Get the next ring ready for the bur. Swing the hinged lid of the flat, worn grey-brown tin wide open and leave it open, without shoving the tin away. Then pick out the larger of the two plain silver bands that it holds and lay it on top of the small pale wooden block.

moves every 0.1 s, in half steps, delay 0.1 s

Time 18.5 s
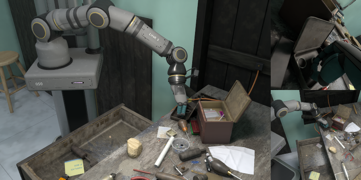C531 R540643438500600496497496400000t515533590i516545591m505537560e470559479

Rm500500497
hold
Rm500500497
hold
hold
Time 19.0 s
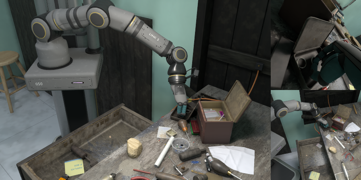C531 R540643438500600496497496400000t515533590i516544591m505537556e470559479

R497498499m500500498
R498494501
R497486499
R497476499t500502499i500497498m500501499
R493460494t500501500i500498499m500501501
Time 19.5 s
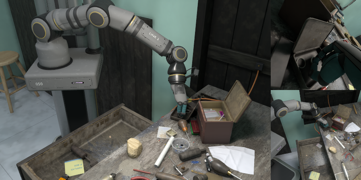C531 R540642438500600496497496400000t515533590i516544592m505537554e470558479

R486448487m500500502
R471440471
R453440455t500502499m500500502
R432454437
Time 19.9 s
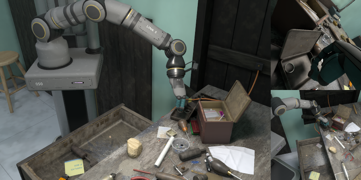C531 R537634435500600496497496400000t515533590i516544592m505537555e468553478

R419468426i500498499
R408484415t500503499
R404492410i500497498
R402498407t501503498m500500499
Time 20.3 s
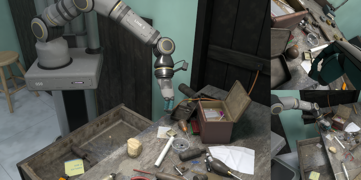C531 R525629423500600496497496400000t515533590i516544592m505537556e460543474

R402500407t501504498i501496498m500500498
R404502410
R408504415m500500498
R419506426
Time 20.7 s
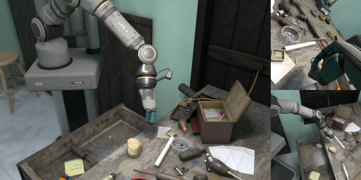C531 R509629408500600496497496400000t515533590i516544592m505537555e453538469

R432510437t500503498i500497498
R450510454t500502499i500498499m500500501
R465508469m500500502
Rm500500503
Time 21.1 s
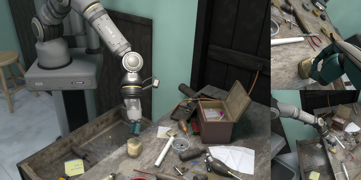C531 R499631398500600497497497400000t515533590i516544592m506537554e448537465

hold
R497500497
hold
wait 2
R498500501
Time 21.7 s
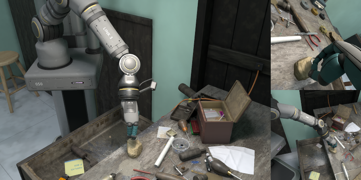C531 R497631397500600497497497400000t515533590i516544592m506537557e447537464

R498504501
R496508502
R496510502t500503499
R496512502m500500499
R498512501i501497498e499506492
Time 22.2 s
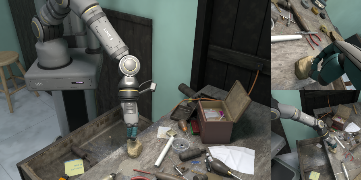C531 R497633397500600497497497400000t515533590i516544592m506537557e448538464

R498512501
R498510501
R498510501i500497499
R498510501i500498499
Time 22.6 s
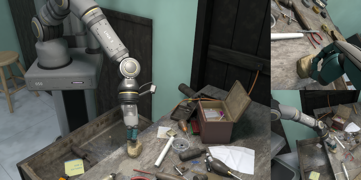C531 R497635397500600497497497400000t514534590i516544592m506537556e448539463

R497508499m500500501
R497508499
R497506499
R498508501
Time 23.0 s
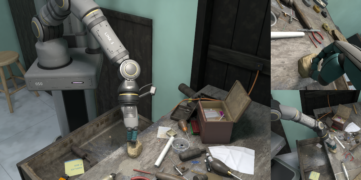C531 R497636397500600496497496400000t514534590i516544592m506537556e448539463

R497498499i500497498
hold
R497498499
hold
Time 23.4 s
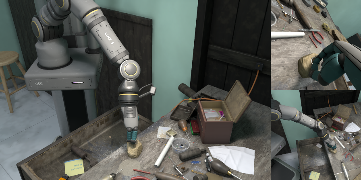C531 R497636397500600497497497400000t514534590i516544592m506537556e448539463

hold
hold
R498498501t501502499i501498499
R498494501t500501500i500499500
R498482501t500499500i500501500
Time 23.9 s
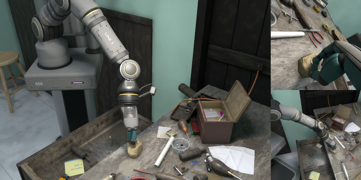C531 R497636397500600497497497400000t514534590i516544592m506537556e448539463

R498468501t500498500i500502500
R499452507t500497500i500503500
R501436517t500493500i499507500m500500502
R501424532t500488501i498512500m500499504
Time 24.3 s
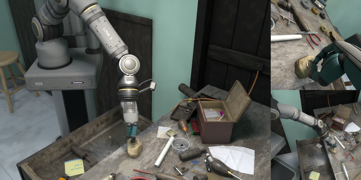C531 R497631398500600496497496400000t514532590i516547592m506537557e447537464

R499414544t499484501i498516500m500499504
R498418546t499489500m500500503
R500430541m500500502
R498454527t500498499
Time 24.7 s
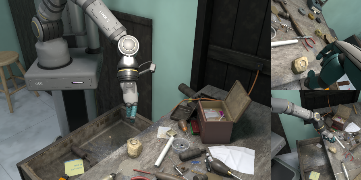C531 R497618404500600496497496400020t513517591i514562592m506536561e442529470

hold
R498492505
hold
hold
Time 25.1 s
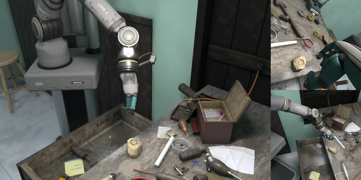C531 R497614407500600496497496400021t513516590i514564592m506536562e440526473

hold
hold
hold
hold
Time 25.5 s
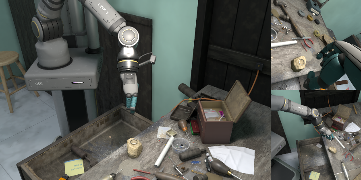C531 R497614407500600497497497400021t513516590i514564592m506536562e440526473

hold
hold
hold
hold
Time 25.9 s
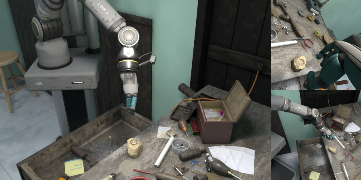C531 R497614407500600497497497400021t513516590i514564592m506536562e440526473

done
